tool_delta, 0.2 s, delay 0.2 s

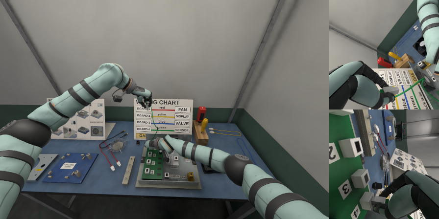R -90 578 446, -7 79 61, -99 -11 3, 1, tips 12 29 104, 14 47 105, 6 38 52. L -86 286 447, 3 98 21, -96 8 -27, 0, tips 13 -31 104, 13 -49 105, 5 -37 53. Base. Camera 643, 0 57 82, 100 0 0

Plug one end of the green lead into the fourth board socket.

R508498509500500500499t506525489i504475486m500499501 L500500500t503473487i506526486m500500501 B500500500
